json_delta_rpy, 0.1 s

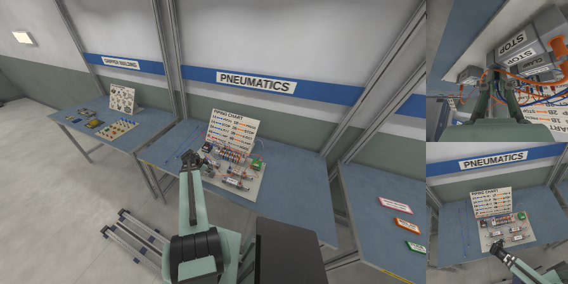R 155 -499 71, -47 -34 -82, 58 -81 1, 10. Base. Camera -23 90 852, 20 -74 -65, -96 -27 0

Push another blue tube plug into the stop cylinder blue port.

{"arm": {"position": {"x": 0.2, "y": -0.4, "z": -1.3}, "grip": 0.01}}
